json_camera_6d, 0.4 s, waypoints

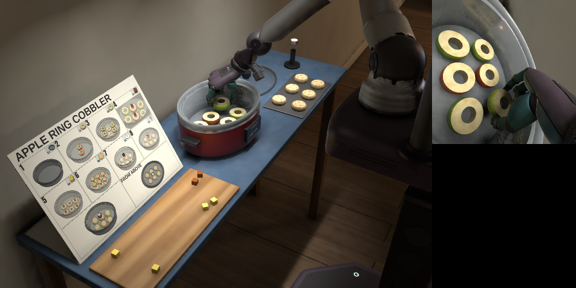R 15 -133 1559, -3 67 74, -97 15 -17, 35, tips 15 11 124, 15 77 125, 6 45 63, -10 43 56, -22 42 51. Base. Camera 890, -2 -81 -59
{"arm": {"position": [0.015, -0.133, 1.559], "rotation": [0.227, 0.726, -0.649, -0.973, 0.150, -0.173], "gripper": 0.035, "thumb": [0.015, 0.011, 0.124], "index": [0.015, 0.077, 0.125], "middle": [0.006, 0.045, 0.063], "ring": [-0.010, 0.043, 0.056], "little": [-0.022, 0.042, 0.051]}, "base": [0.000, 0.000, 0.000]}

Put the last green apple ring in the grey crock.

{"arm": {"position": [0.015, -0.123, 1.567], "rotation": [0.228, 0.727, -0.648, -0.973, 0.150, -0.174], "gripper": 0.019, "thumb": [0.016, 0.024, 0.123], "index": [0.016, 0.065, 0.123], "middle": [0.006, 0.045, 0.063], "ring": [-0.010, 0.042, 0.056], "little": [-0.021, 0.041, 0.051]}, "base": [0.000, 0.000, 0.000]}
